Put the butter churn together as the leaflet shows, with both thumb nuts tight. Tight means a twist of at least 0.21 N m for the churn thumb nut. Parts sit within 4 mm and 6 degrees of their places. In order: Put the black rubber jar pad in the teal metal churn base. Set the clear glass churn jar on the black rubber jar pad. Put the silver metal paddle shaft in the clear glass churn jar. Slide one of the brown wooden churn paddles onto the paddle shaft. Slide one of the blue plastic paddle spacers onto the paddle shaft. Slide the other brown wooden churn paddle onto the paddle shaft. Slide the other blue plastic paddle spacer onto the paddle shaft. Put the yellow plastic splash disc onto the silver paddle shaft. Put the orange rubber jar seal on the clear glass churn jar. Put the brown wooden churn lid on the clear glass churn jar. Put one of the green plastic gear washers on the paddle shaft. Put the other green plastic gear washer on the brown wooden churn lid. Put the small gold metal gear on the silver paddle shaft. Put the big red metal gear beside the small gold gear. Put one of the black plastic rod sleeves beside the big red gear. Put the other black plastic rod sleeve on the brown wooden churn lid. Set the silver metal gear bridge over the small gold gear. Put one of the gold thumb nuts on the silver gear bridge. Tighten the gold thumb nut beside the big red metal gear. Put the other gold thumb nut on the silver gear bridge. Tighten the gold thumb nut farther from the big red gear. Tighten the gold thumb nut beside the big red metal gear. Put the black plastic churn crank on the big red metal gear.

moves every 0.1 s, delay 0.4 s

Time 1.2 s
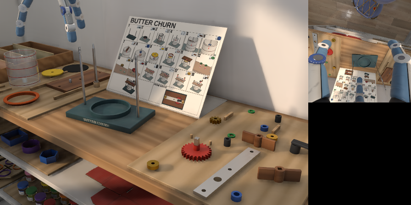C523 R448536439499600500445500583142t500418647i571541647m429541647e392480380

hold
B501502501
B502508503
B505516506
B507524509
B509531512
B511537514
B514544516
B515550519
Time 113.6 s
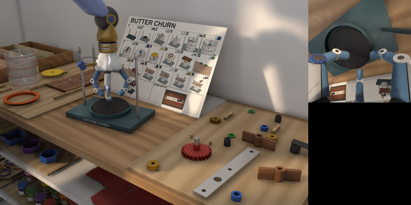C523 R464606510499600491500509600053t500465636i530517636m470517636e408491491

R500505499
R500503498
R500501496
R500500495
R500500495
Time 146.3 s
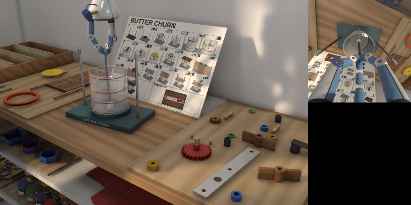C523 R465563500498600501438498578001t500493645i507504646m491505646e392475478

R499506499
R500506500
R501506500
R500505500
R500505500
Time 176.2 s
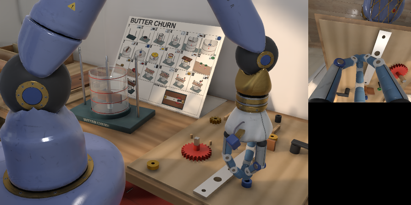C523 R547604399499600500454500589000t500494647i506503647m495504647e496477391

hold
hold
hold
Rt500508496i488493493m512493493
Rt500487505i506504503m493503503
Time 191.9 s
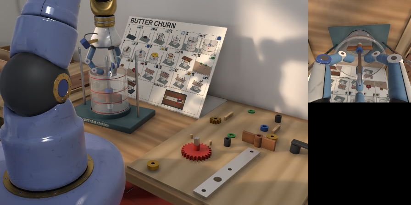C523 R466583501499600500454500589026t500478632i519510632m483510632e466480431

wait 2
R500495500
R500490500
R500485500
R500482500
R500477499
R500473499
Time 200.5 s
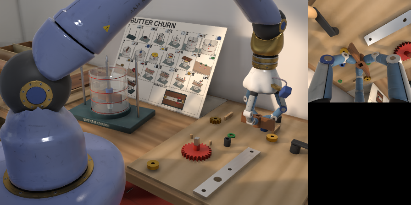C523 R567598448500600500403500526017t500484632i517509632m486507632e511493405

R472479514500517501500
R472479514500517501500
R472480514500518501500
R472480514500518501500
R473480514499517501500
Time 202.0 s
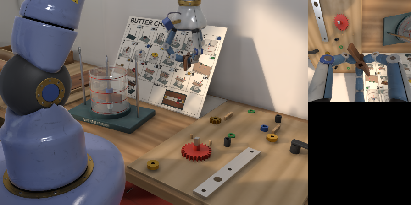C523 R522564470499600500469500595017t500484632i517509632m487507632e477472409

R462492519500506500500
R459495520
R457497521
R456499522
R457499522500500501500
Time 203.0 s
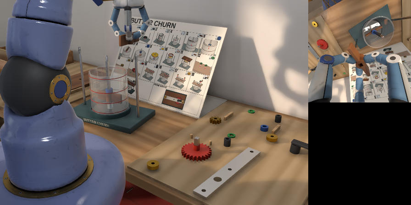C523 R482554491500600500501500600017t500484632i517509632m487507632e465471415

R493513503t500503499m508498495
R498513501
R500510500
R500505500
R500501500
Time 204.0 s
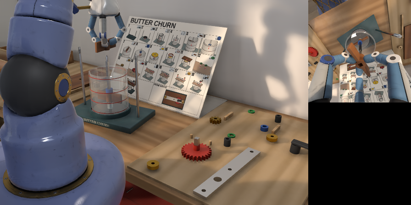C523 R466560500499600500501500600017t500484632i517509632m487507632e462474423

R500506501501499498500
R501507501
R501507500500499499500
R500507500500499499500
R499507500
R500506500
R500506500
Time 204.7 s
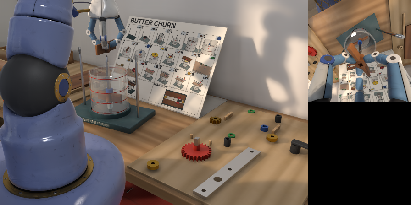C523 R466563500501600501500499600017t500484632i517509632m487507632e462474423

R500506500
R500506500
R500506500
R500506499
R500506499
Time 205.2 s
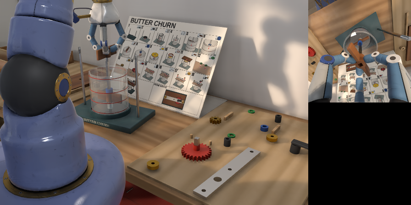C523 R466566500502600501499499600017t500484632i517509632m487507632e462475425

R500506500
R500506500
R500505500
R500503500
hold
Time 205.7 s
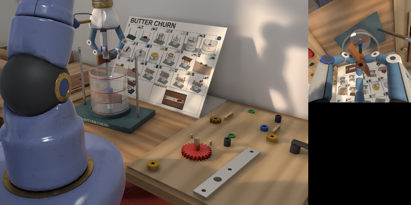C523 R466570500502600501499499600017t500484632i517509632m487507632e462476426

hold
hold
R500504500
R500508500
R500512500
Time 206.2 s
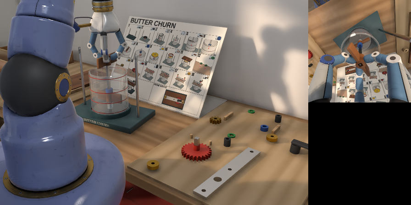C523 R466572500502600501499499600017t500484632i517509632m487507632e463476426

R501513500
R501513500
R500513500
R500511500
R500507500
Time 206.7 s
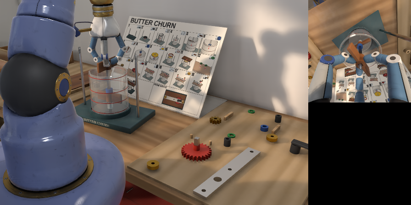C523 R466576500502600501499499600017t500484632i517509632m487507632e463477428

R500504499
R500501499
hold
hold
Rt500502499i494497497m506498496
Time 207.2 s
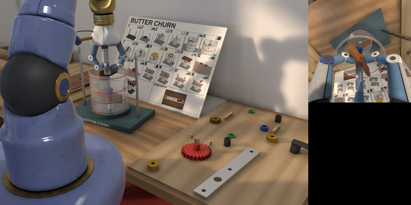C523 R466582500502600501499499600017t500484632i517509632m487507632e464479430

Rt500501500i498499499m502499499
Rt500499500i501500500m499500500
Ri501501500m499501500
Rt500498500i501501500m498501500
Rt500497500i502501500m498502500
Rt500494500i505503500m494504500
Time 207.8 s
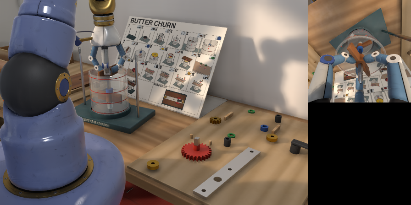C523 R466582500502600501499499600017t500484633i517509633m487507632e464479430

Rt500494500i504503500
Ri502502500
Ri499500500
Rm499501500
hold
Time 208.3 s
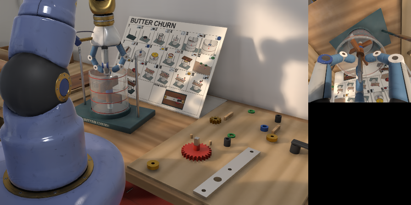C523 R466582500502600501499499600027t500479633i521511633m482510632e464479430

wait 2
R500496500
R500491500
R501485499
R501481500
R500478500
R499475500
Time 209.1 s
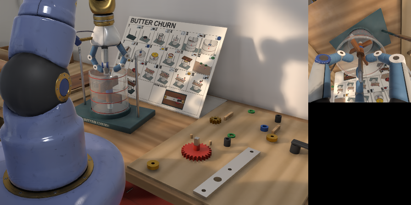C523 R466582500502600501499499600032t500476633i521512633m479512632e464479430

R500474500
R500475500
R500478500
R500482500
R500487500
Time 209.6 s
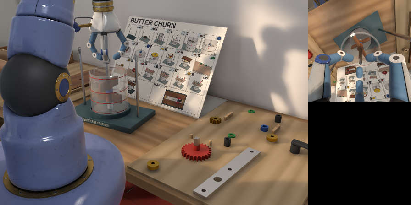C523 R466571500502600501499499600032t500476633i521512633m479512632e463476426

R499491500
R499495500
R500498500
hold
hold
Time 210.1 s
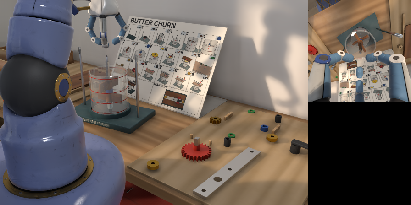C523 R466560500502600501499499600032t500476633i521512633m479512632e462474423

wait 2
Rt500493506i506504506m494504506
Rt500476514i521513514m479513514
Rt500459515i534520515m466520515
Rt500452508i540523509m460523509
Ri528516502
Rt500481498i519511498m481511498
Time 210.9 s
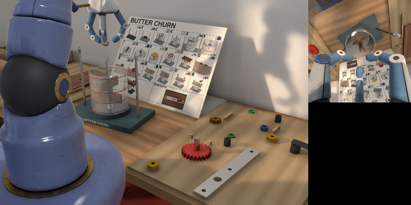C523 R466559500502600501499499600039t500472636i524514636m476514636e461474422

Rt500493498
hold
R501500500t500500499i500500499m500500499
R504500499
R508500498t500505500i498499500m502499500
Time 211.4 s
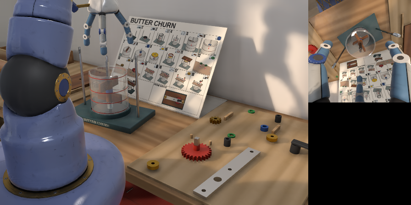C523 R466559500502600501499499600142t500420647i568540648m432539648e461474422

R514499496t500505500i496498500m503498500
R519499495t500504501i496498501m504497501
R523499494t500501500i499499500m501499500
R528499493t500505500i496498499m504498499
R532499491t500510499i492495499m509495499
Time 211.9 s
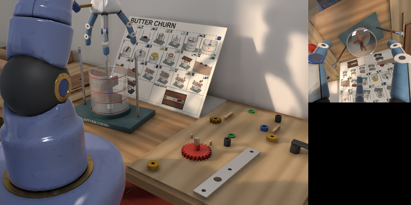C523 R468559499502600501499499600142t500421647i569540647m431540647e462474422

R536499490t500510500i491495500m509495500
R538499489t500508500i490494500m510494500
R539500489t500506500i490494500m510494500
R540503489t500505500i491494500m510494500
R541507490t500505500i490494500m510494500
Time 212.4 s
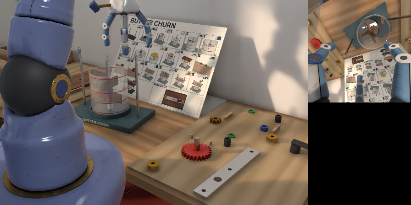C523 R483558495502600501499499600123t500431647i560535647m440535647e466473419

R542512489500501500500t500506500i490494500m510494500
R542516488500502500500t500508500i490494500m510494500
R542519488t500509500i491495500m504498500
R542521488500501500500t500509500i496498500m504498500
R543521489500502500500t500508500i495498500m504498500
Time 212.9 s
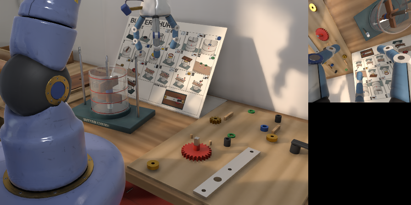C523 R502560489501600501499499600098t500439647i548528647m452527647e472474418

R543521489t500510500i495497500m507496500
R543522488500501500500t500512500m504497500
R543522488500501500500t500512500i495497500m504497500
R543523489t500505500i495497500m505497500
R543523489500501499500t500505500i495497500
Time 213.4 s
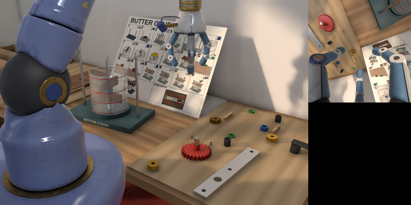C523 R525570482500600501502499600075t500452647i538522647m461522647e483479420

R543522489500502500500t500505500i495497500m505498500
R542522488i495497500m505498500
R539521489501501499500t500505500i495497500m505498500
R536519490501501499500t500505500i495497500m505497500
R531517492500501500500t500505500i496498500m505497500
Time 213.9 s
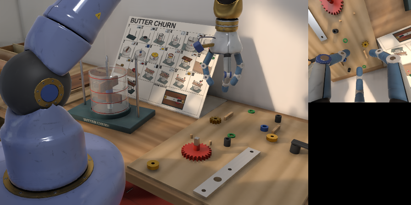C523 R551584475500600500504500600053t500466647i530517647m469517647e497489422

R526516493500501500500t500505500i496498500m505497500
R519516495t500502499i497498499m502498499
R515516496t500505498i492496497m506496497
R512516498t500501500i499499500m501499500
R510516499t500503500i496498499m504498499
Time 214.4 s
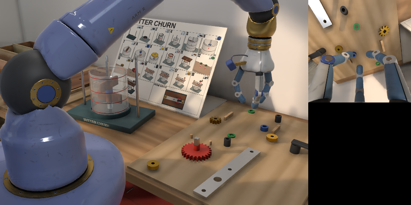C523 R571595469498600500506500600038t500474647i523513647m476514647e510503423

R508513499t500499501i502501501m499501501
R506510499t500501500i499499500m501500500
R503505499t500504498i495497498m505497498
Rt500501500i499500500m500500501
Rt500499501i502501501
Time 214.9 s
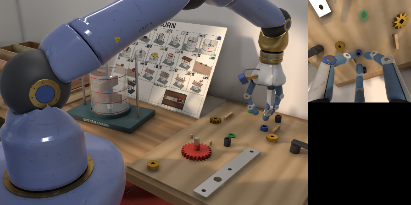C523 R578604467499600500507500600028t500478646i518511646m481511646e516512423

hold
Rt500497501i504502501m497501501
R500501501m498501500
R501503501i502501500
R501505501
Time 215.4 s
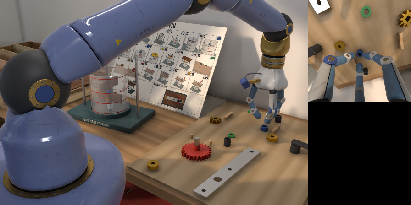C523 R579605467499600501507500600026t500478646i517510646m481511646e517515423

R501505500
R500505500
R500506500
R500508500
R500508500
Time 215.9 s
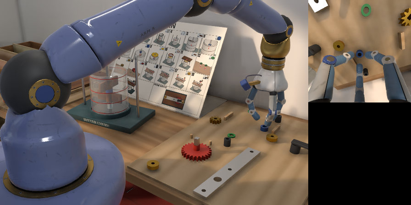C523 R579607468499600500507500600032t500476647i521512646m479512646e517516424

R500507500
R500506500
R500505500
R500504500
R500503500
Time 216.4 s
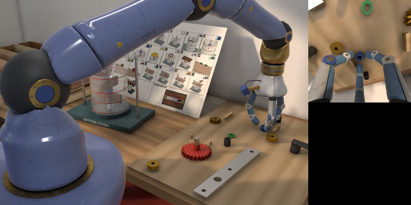C523 R579611468499600500507500600032t500476647i521512646m479512646e518518424

R500502500
hold
hold
Rt500505500i496498500m504498500
hold
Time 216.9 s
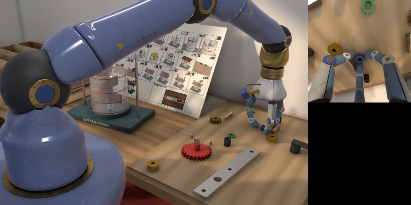C523 R580613468499600501507500600032t500476647i521512646m479512646e518519425

Rt500506500i496498500m504498500
Rt500506500i496497500m504498500
Rt500505500i496497500m504498500
Rt500506500i496497500m504498500
Rt500502499i499499499m501499499
Rt500504497i495497497m505497497
Rt500506497i492496496m507495496
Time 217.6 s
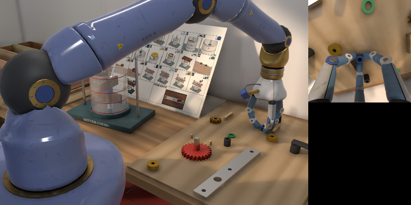C523 R580613467499600500507500600022t500482647i517510647m483510647e518519425

hold
R500499500i493496497
Ri494496497m507496497
hold
hold
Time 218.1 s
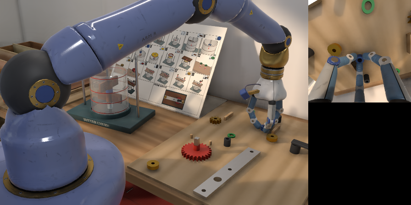C523 R580613468499600500507500600017t500485646i515509646m485509646e518520425

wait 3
R500498500
R500497500
R500495500
R500494500
R500492500
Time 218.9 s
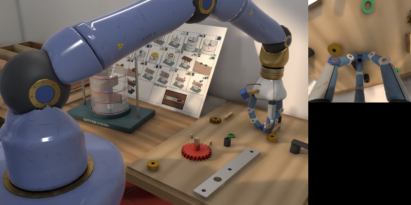C523 R580613468499600501507500600017t500485647i514509646m485509646e518519425

R500491500
R500490500
R499490500
R500490500
R500492500
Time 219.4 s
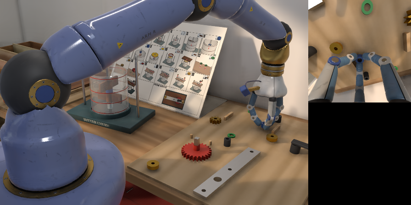C523 R580610468499600501507500600017t500485647i514509646m485509646e518518424

R500495500
hold
hold
hold
R500494499
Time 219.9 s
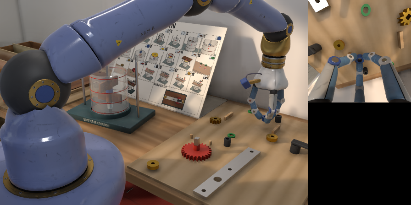C523 R580606468499600501507499600017t500485647i514509646m485509646e517515424

R500489499
R499484500
R496481502
R487480504500498500500
R478480505500495500500
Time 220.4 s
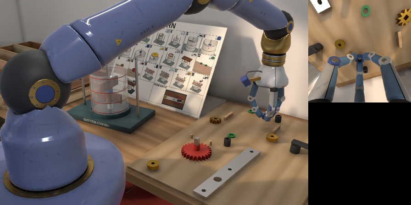C523 R580603468499600501507500600017t500485647i514509646m485509646e517515424

R471478507500493500500
R466477508500492500500
R462475509499491501500
R459474511499490501500t500506497i495495497m507497497
R459474511500491501500
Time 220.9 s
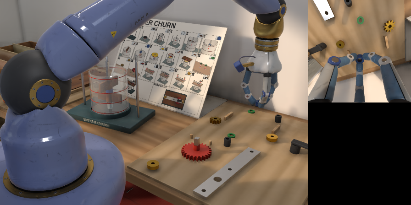C523 R573593470500600501502499600017t500485647i514508646m485509646e513506423

R459474510500491501500
R459474511500490501500
R458474512499490500500
R458474511499491500500
R458474510500491501500
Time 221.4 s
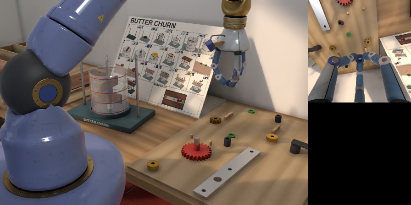C523 R552579475500600501485499599017t500485646i515508646m485509646e500491421

R459475510500491501500i493497497
R459475510499491501500
R458478511499490501500
R457482512500491501500
R456486512500494501500
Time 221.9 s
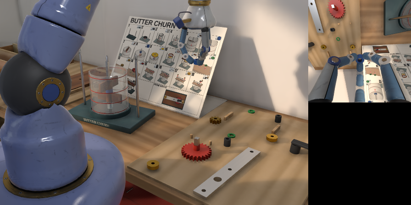C523 R531567481500600501469499595017t500485646i515508646m485509646e487480418

R455489511
R454493511
R453496512
R453499512
R454500512
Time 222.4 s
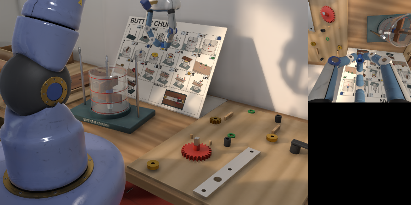C523 R506555489499600500454500589017t500485646i515509646m485509646e476474416

R456500512
R460500511
R466501509
R472503507t500505498m506495497
R482508504
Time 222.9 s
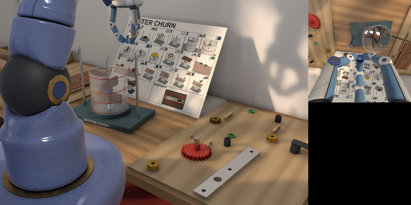C523 R481554496499600500454500589017t500485646i515509646m485509646e468473418

R492513502
R498513500
R500510499
R500505499
R500502500
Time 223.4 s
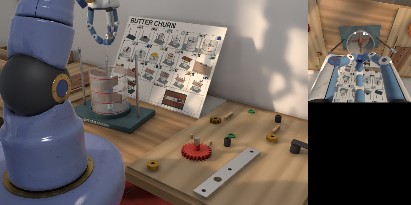C523 R466557500499600500454500589017t500485646i515509646m485509646e464474422

hold
hold
hold
hold
R500503500
R500507499
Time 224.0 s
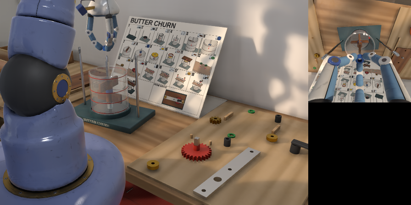C523 R465560500499600500454500589017t500485646i514509646m485509646e464475423

R500510499
R500510500
R500510500
R500510500
R500508500
R500507500
R500507500
